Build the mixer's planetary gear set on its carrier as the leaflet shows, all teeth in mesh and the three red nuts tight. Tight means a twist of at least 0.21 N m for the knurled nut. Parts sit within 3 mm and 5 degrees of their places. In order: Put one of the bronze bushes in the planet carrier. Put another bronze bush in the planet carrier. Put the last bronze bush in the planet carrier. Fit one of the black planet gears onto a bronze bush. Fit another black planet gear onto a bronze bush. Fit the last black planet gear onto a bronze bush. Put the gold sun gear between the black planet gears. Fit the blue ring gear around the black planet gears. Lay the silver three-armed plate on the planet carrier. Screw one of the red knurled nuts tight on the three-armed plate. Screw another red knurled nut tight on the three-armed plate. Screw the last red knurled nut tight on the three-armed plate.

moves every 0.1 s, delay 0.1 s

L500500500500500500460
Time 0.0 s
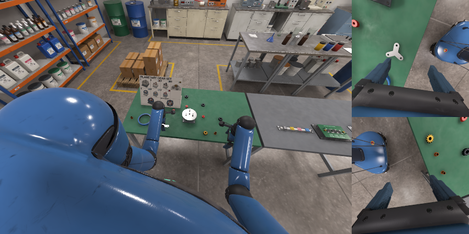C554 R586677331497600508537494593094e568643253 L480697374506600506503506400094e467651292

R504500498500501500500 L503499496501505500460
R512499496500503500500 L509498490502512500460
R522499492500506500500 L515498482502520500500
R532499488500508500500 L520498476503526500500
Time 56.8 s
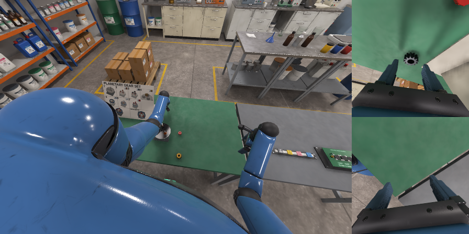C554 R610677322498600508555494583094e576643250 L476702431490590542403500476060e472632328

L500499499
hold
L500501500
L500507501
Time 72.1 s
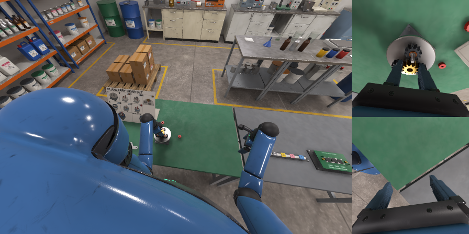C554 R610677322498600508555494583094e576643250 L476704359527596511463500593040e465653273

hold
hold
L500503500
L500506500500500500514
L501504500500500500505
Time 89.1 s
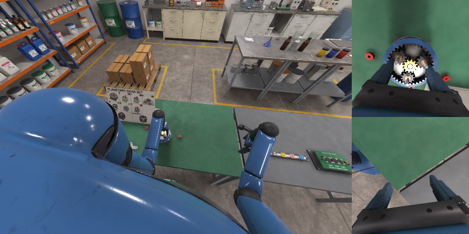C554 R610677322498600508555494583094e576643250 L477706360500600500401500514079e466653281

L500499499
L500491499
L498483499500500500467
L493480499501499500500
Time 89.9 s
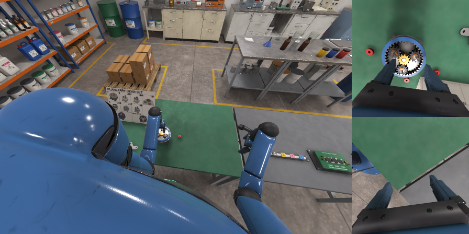C554 R610677322498600508555494583094e575643250 L470696359499600503401498511063e465653279

L452504493506491502500
L454512489506489502500
L457519487506488502500
L459524485506487502500
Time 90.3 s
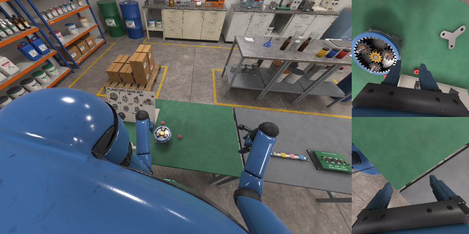C554 R610677322498600508555494583094e576643250 L450698356496599511400496497046e464653272

L460525484507486501500
L460525483507486501500
L460526483506487501500
L460526484506487500500
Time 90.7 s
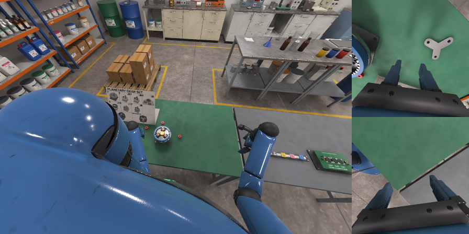C554 R610677322498600508555494583094e576643250 L432708350492598519403496477046e467653265

L463524485506487500500
L471519488505490500500
L481513491504493500500
L490506495
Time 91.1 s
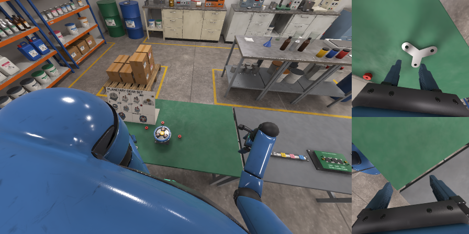C554 R610677322498600508555494583094e576643250 L416719344489596525408500460046e469653264

hold
hold
hold
hold
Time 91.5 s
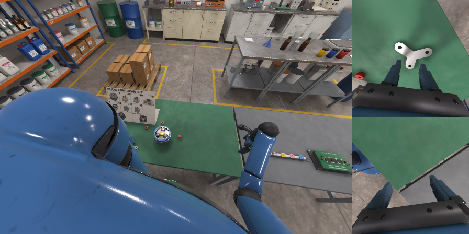C554 R610677322498600508555494583094e576643250 L414720342488596527410500457046e469653264

L499504502
L499508504
L499510504
L499509502
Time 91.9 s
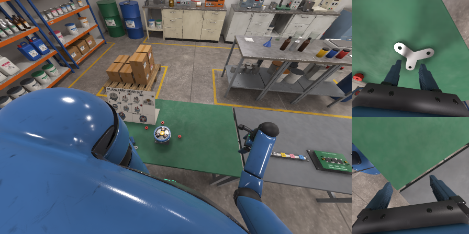C554 R610677322498600508555494583094e576643250 L414723343487596526410500457046e469653265

L499505501
hold
hold
L500500499500500500472
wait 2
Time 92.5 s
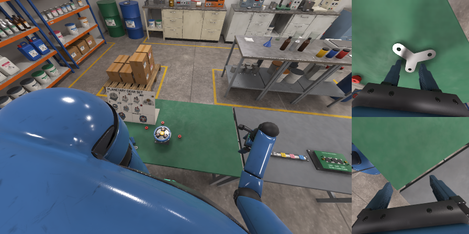C554 R610677322498600508555494583094e576643250 L413725344487596526410500457046e468653266

hold
hold
hold
hold
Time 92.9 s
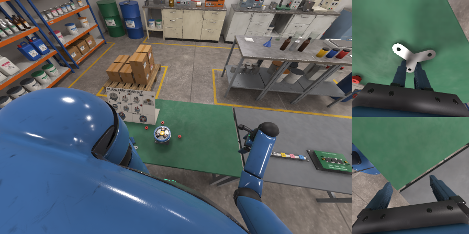C554 R610677322498600508555494583094e576643250 L413725344487596526410500457023e468653266

hold
L500498500
L501489500
L502478501
L508471504500502500500
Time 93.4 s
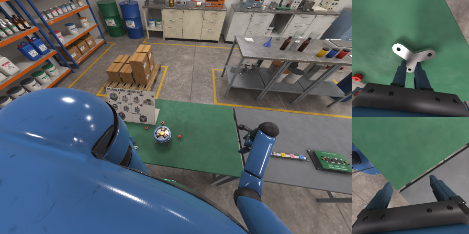C554 R610677322498600508555494583094e576643250 L414721344487596527410500457023e468653265

L517468507500504500500
L528469511499507500500
L537472515499509499500
L542474517500510499500
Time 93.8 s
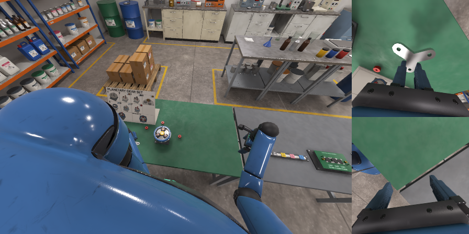C554 R610677322498600508555494583094e576643250 L423708348489596527407499464023e469653263

L544476518500511499500
L546479518500512499500
L548483518500513499500
L549489517500513499500
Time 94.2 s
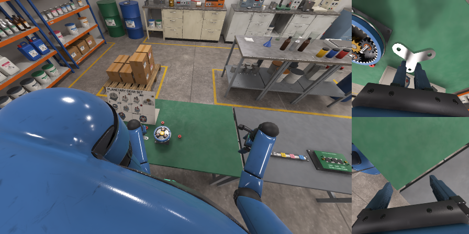C554 R610677322498600508555494583094e576643250 L442698355494596528402500481023e467653262

L551493517500514499500
L552498517500514499500
L550501516501514499500
L543502513501512500500
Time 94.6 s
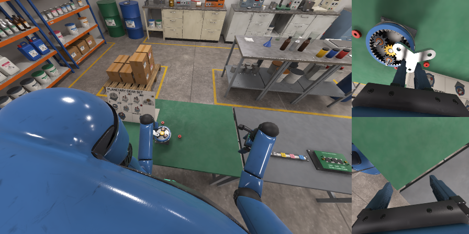C554 R610677322498600508555494583094e576643250 L464696362500596528400500501023e465653266

L533502511501509500500
L521501507500506499500
L512500504500504499500
L505500501
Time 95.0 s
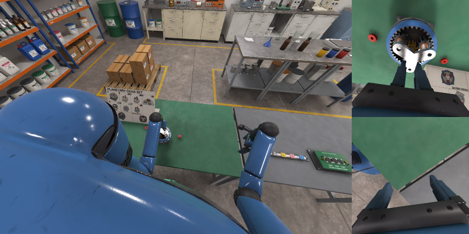C554 R610677322498600508555494583094e575643250 L477696366504596529401500513023e465653271

hold
hold
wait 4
L500503500
L500507500
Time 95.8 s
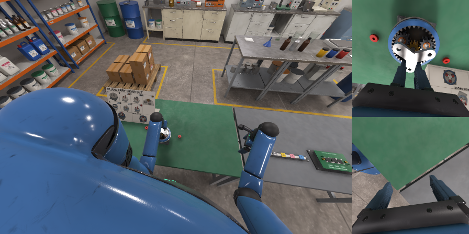C554 R610677322498600508555494583094e576643250 L478697367504596529401500514023e465653271

L500507500500500501500
L500505500
hold
L499501499
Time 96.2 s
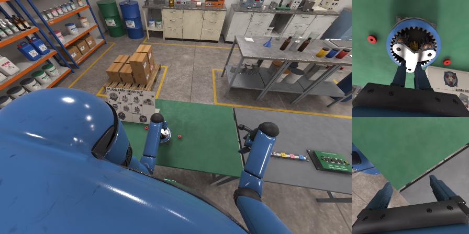C554 R610677322498600508555494583094e576643250 L478699367503596529401499514023e465653271

hold
hold
L500502500
L500505500
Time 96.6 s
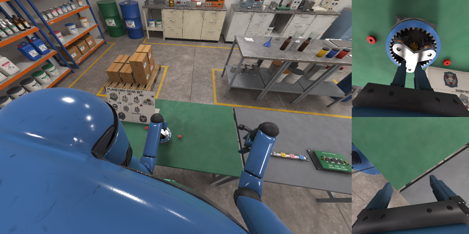C554 R610677322498600508555494583094e576643250 L478700367503596529401499514023e465653271

L500506500
L500507500500500499500
L500507500
L500506500500500500515
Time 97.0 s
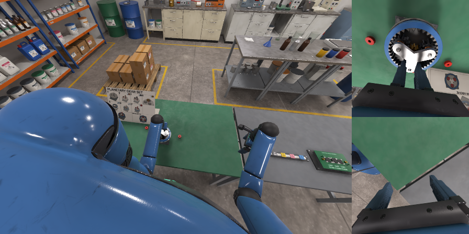C554 R610677322498600508555494583094e576643250 L478703367504596529401500514023e465653271

L500503499500500500508
hold
L500500500
hold
